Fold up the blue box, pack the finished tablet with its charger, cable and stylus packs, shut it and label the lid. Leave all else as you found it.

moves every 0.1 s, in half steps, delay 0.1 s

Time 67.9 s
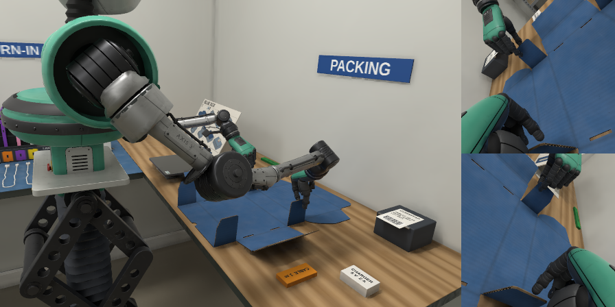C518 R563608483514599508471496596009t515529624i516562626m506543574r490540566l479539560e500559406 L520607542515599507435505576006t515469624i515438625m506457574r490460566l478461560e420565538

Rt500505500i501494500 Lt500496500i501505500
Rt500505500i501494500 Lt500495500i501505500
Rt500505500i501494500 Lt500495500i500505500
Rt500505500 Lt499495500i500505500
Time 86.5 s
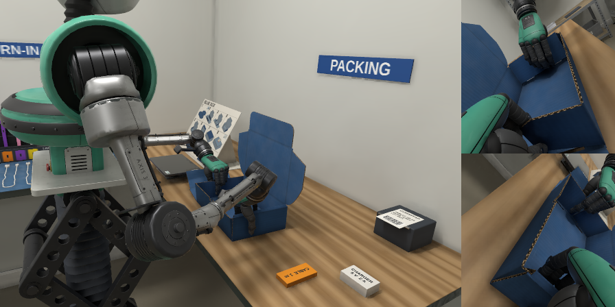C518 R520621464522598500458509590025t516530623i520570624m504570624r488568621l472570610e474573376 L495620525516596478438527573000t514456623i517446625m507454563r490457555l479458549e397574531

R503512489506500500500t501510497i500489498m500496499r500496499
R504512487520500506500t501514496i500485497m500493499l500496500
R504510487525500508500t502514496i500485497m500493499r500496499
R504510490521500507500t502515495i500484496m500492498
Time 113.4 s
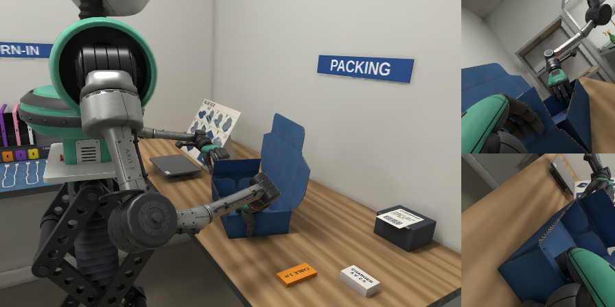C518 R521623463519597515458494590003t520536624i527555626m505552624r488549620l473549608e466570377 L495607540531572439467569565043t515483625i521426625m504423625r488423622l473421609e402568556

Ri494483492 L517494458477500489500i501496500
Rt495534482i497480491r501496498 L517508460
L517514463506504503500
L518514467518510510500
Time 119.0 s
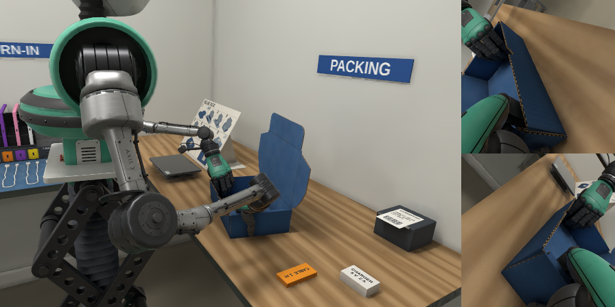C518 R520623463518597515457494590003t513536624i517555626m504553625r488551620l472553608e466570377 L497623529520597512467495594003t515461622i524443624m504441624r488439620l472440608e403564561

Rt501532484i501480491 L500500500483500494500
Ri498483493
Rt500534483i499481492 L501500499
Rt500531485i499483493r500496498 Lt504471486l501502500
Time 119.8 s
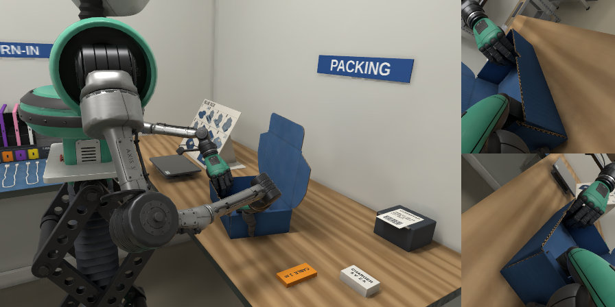C518 R521623463518597516455494589003t515536624i522555626m507553625r487551620l472553608e466570378 L497623528523597503465505594003t515461623i525444624m504441625r488439621l473438609e400564561

R510500496500490500500 L489500486499490499500l502503499
R510500496t500533484 L487500487500490500500
R510500499500500500500t499526489i501485494m498490495r501497498 L487500487500492500500
R510500499499506501500t500529487i501482493m498489494 L486500486500494500500i495518492l501502500
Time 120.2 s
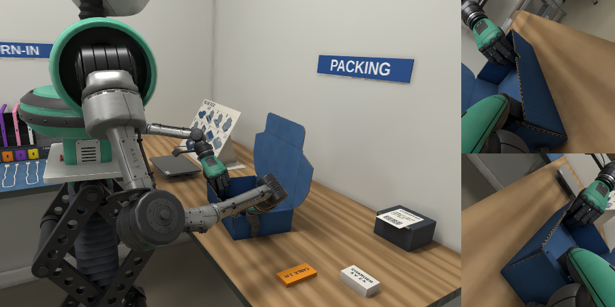C518 R523623462517597517450494586003t515536624i519555626m507553625r488551620l472553608e469570378 L494623525523597505459505591003t515461623i525444624m504441625r488439621l474438609e396565561

R510500499499510501500t501533484i500481492m499488493r501496498 L482500485500496500500
R510500499499512501500t502535482 L479500482499496499500
R507500499500510500500i499483492 L482500482t506472486i500518492l500502499
R504500499500506500500i497487494r500494497
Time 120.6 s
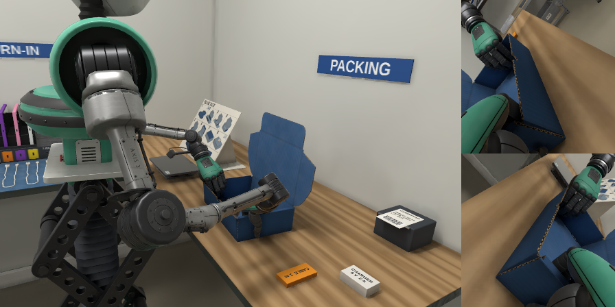C518 R525623462517597514456495590003t514535624i524553626m505553625r488553621l472554609e469570379 L490623522523597505456506590003t513460622i519443624m504441625r488439620l474439609e392564560

Rt503536482l501499500
hold
L500500500
Lt507472486l499500500
hold
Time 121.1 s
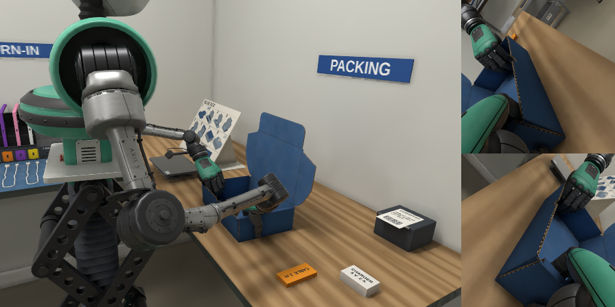C518 R525623461518597514457495590003t513535624i522553625m506553625r487554621l473555609e469570379 L490623521523597505456506590003t513460622i520443625m504442625r488440620l474439608e391564560

R499498499t505536482 L499500499
hold
L497502500
hold
Lt507472486r500501500l499501500
Rt505531485i499489495m499489494r501494497l500498499
R500500500t502514496i499495498m499495498r501497499l500499500
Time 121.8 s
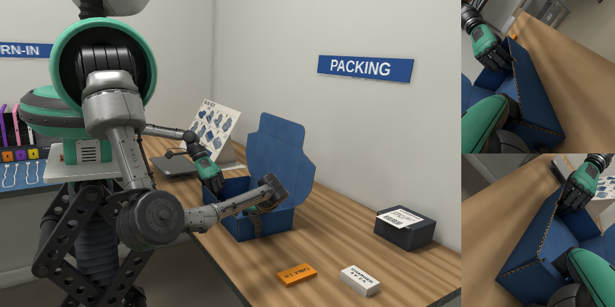C518 R525623461518597514457495590003t513535624i522553625m506553625r487554621l473555609e469570378 L490623521523597505456506590003t513460622i520443625m504441625r488440620l473439608e391564560

Rt500499500i500501500m501500500r500501500l500501500
Rt500499500m502501500
Rt500499500i500502500m501502500r500502500l500502500
Rt500499500i500502500m500502500r500502500l500503500
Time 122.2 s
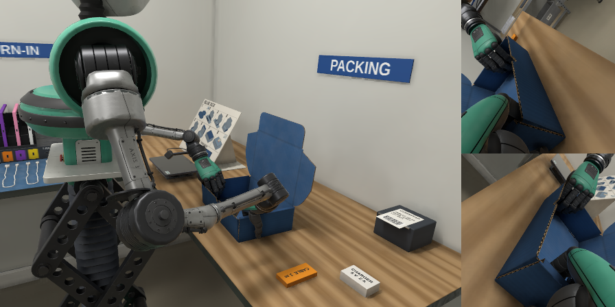C518 R525623461518597514457495590008t513532624i522555626m506555625r487555621l472556609e469570378 L490623521523597505456506590003t514460622i520443625m504441625r488440620l472439609e391564560

Rt500497500i500505500m500505500r500505500l500505500
Rt501492500i500511500m499510500r500510500l500511500
R500500500t501491500i499513500m499514500r500510500l500510500
Rt501494500m499510500r500510501l500509500 Lt508473486m500511494l499502500
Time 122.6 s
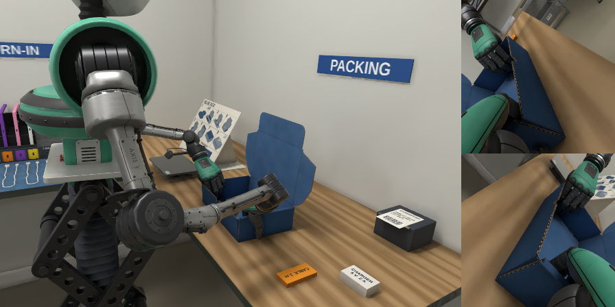C518 R525623461518597514457495590021t514527625i522563626m505563625r487563621l473564609e469570378 L489623521523597505456506590003t514460622i520443625m504441625r488440620l472439609e391564560

Rt501498500l500506500
Ri500501500l500504500
Rm499500500 Ll500503500
hold
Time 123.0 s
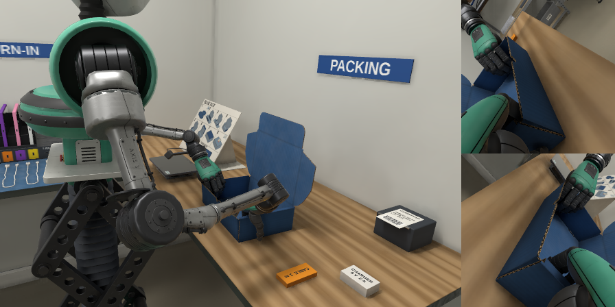C518 R525623461518597514457495590032t515524624i521570626m505570625r487570622l473572609e469570378 L489623521523597505456506590003t514460622i520443625m503442624r488440620l472440609e391564560

R500496500
R499464501 Li500519491r500501500l500504499
R500424503
R499406516499502501500
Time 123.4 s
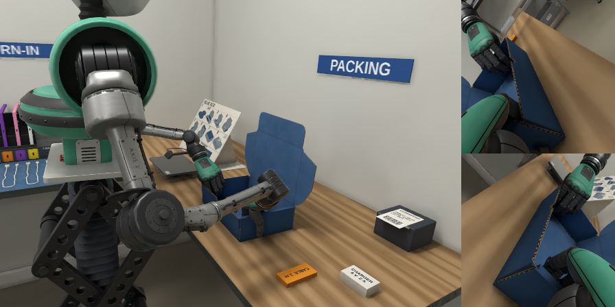C518 R525618461518597514457495590032t515524625i521570626m504570625r487570622l473572609e469569378 L489623521523597505457506590003t514461622i521443625m503442624r488440620l472441609e391564560

R497410531494504506500 Lr500502499
R500432559489508509500
R505452586486512511500
R507466600484514513500
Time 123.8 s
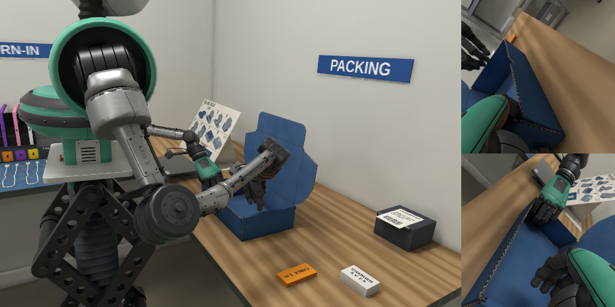C518 R525602470514599508461498592032t515524625i521570626m504570625r487570622l473572609e476567380 L489623521523597505456505590003t515461623i521443625m503442624r488441620l472442609e391564560

R507470600483514514500
R509468599483514514500
R507466598484512513500
R503476568490508507500 Lt506473487r500501500l501503499
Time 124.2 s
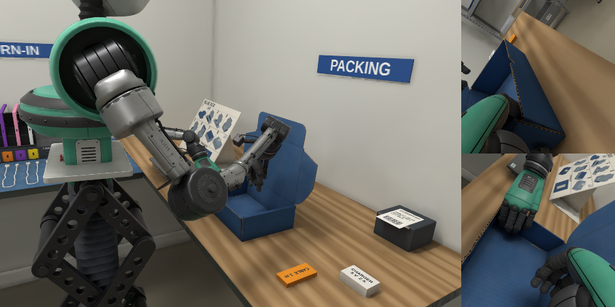C518 R526596490504600495471506595032t515524625i521570626m504570625r487570622l473572609e488567401 L489623521523597505456505590003t515461622i521443625m503442624r488441620l472442609e391564560

R502490530496504501500
L500500500
hold
hold
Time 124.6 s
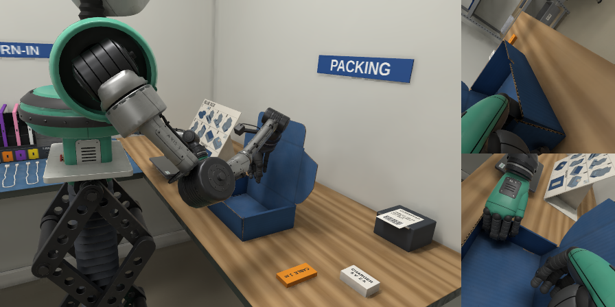C518 R527594496502600491473509596032t515524625i521570626m504570625r487571622l473572609e492565411 L489623521523597505456505590003t515461623i521443625m503442624r488441620l473443608e391564560

hold
Rt502501500i500502500
Rt523508499i501515501m500509503r500503501
Rt545530489i503546492m500527504r500515503l497508500
Rt549550472i504557482m500559494r498545496l493523496
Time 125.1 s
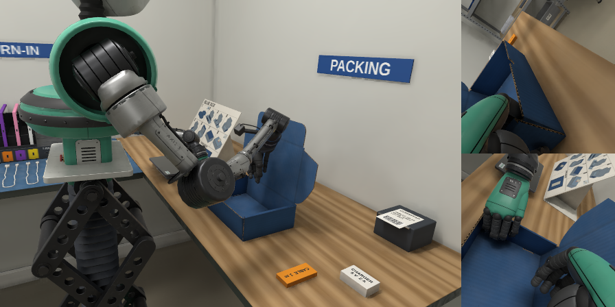C518 R527594496502600492473509596033t521525625i521575626m504572626r487571622l473572609e491565411 L489623521523597505456506590003t515461623i521443625m503443624r488441620l473443608e391564560

Rt527561458i504551474m501568477r496560483l490537487
Rt496554460i502526482m501546479r496553475l491537480
Rt487532475i501510491m501523483l495523485
Rt490511492i501500500r499509492
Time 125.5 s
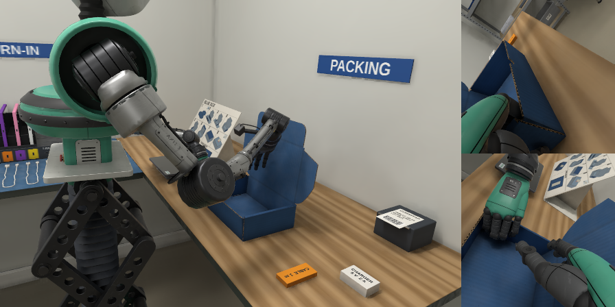C518 R527594496502600492473509596036t570590584i526637603m504644611r483633609l463609598e491565411 L489623521523597505456506590003t515461623i521443625m503443624r488441620l473443608e391564560

Rt500496505i499471516m500485510r500497502
Rt499485515i496422509m500430520r503457521l502483511
Rt490475521i494409471m500396486r506409504l509445513 Lt504473487m501509496r500502500
Rt476470520i496440446m501416448r507405458l516422482
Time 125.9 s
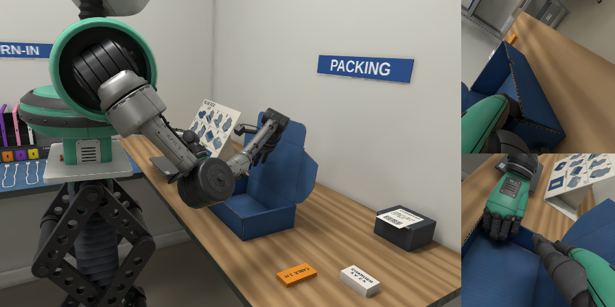C518 R527594496502600492473509596003t560596582i525602619m505624622r483630610l461615593e491565411 L489623521523597505456506590003t515461623i521443625m503443624r488441620l473443608e391564560

Rt478479513i498480459m500462442r505443441l513441455
Rt486488505i500498485l510476457
Rt496496500i500500494
Rt499498500m500500497r500501494l501500494
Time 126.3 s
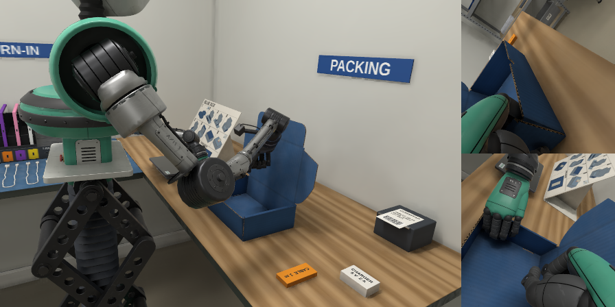C518 R527594496502600492473509596000t536568602i521541568m505540567r490536565l478536562e491565411 L489623521523597505456506590003t515461623i521443625m504443624r488442621l473443608e391564560

R493502516l500501496 Lt504478490i499516493m501508496
R478510554500498500500t499499500 Lt503482493i499513494m501507497l501502500
R464518588500496500500 Lt502486495i499511495m501505497
R457524601500494500500e509484562 Lt502487496m500504498
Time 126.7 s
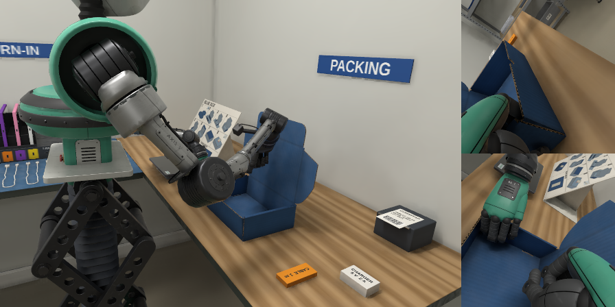C518 R525595500502600492473508596000t535566602i521542564m505540564r490537559l478537555e491565414 L489623521523597505456505590003t515461623i521443625m504443624r488442621l473443609e391564560

R458528599e516474555 Lt502488496r501500500
R459532592501496499500e506480559 Li499510496
R464542579 Lt502489496i499509496m500503498
R473556552 Li499509497r499500500
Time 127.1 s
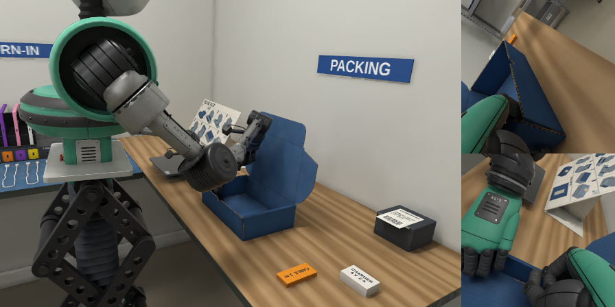C518 R516600521502600491469509595000t535565602i521542563m505540564r490537559l478537555e493561427 L489623521523597505456505590004t515462623i521443624m504442624r488442621l473443609e391564560

R486558526 L500502500t502490497i499508497
R497544506 L500504500
R503528497 L500506500m500503499
R506526491500500500500 L501508499i500509497m500504499l500501500
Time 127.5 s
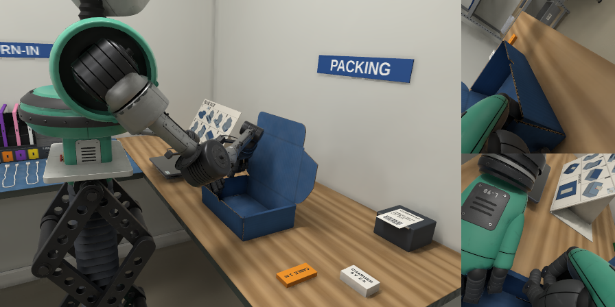C518 R513610528502600492469509595000t535566601i521542563m505540564r490537559l478537555e490562433 L489623521523597505456506590005t515462623i520443624m504442624r487442621l473443609e391564560

R504534490
R506540489 Lt502489496i500508497
R506542489t498497505 Lt501493498i500504499m500501500
R506540489t498495507 L503508500t500499500i500501500m500500499
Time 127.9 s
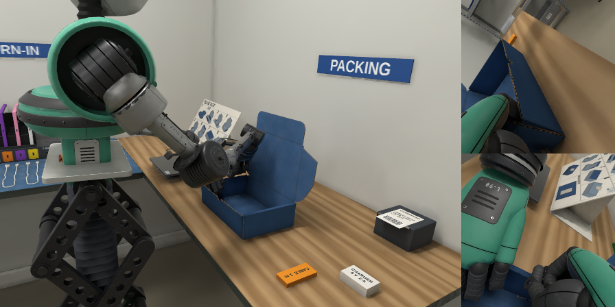C518 R513612528502600494468506595000t535569595i521542563m505540564r490537559l478537555e489562433 L489623521523597506456505590005t514463624i520443624m504443624r487442621l473443609e391564560

Rt497494509 L503506500t500501500i500499500m500499500r500499500l500499500
Rt497493510 Lt500501500i500499500m500498500r500498500l500498500
Rt497493511 Lt501501500i500498500m500498500r500497500l500497500
Rt496492512 Lt501502500i500497500m500497500r500497500l500497500
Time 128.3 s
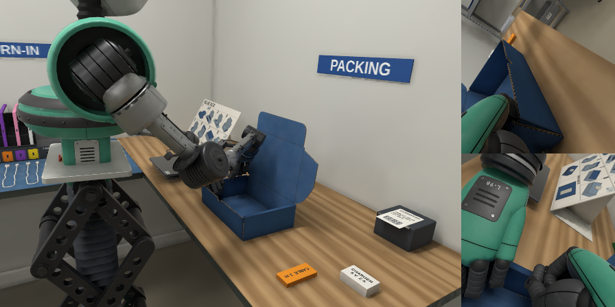C518 R513613527501600495468505595000t535570594i521542563m505540564r490537559l478537555e489562433 L489624520523597505456505590008t514465624i520442625m504442624r487441621l473443609e391565560

Rt496491513 Lt501503500i500495500m500497500r500497500l500497500
Rt495490514
Rt495489515 Lt500501500i500496500
Lr500499500l500499500
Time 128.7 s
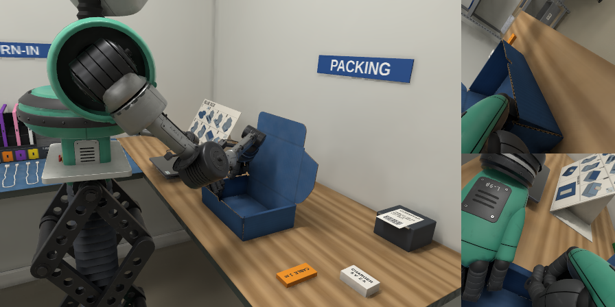C518 R513612527500600495468505595000t535569595i521542563m505540564r490537559l478537555e489562433 L489624520523597505456506590014t515468624i520438624m504438624r487437621l472439609e391565560

R506538491497500497500t494488516
R506538491503500500500t494487516 Li499500500
R506540491507502501500t494486516
R507540490510502501500t494484517
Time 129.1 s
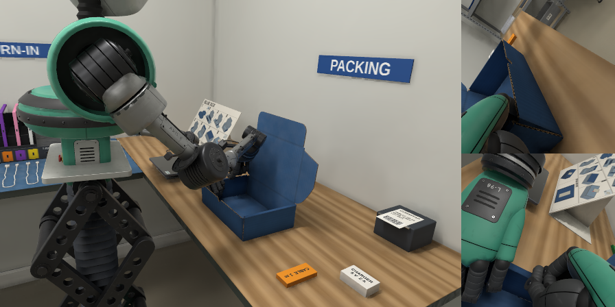C518 R513612527499600498468502595000t535569597i521542563m505540564r490537559l478537555e489563432 L489624520523597505456506590016t515468624i520436624m504438624r487436621l472438609e391565560

R506540489513502501500t493483518 Li500501500
R507540490513502501500t493482518
R507540490513500501500t493481518 L504502501
R507540490511500503500t493481517
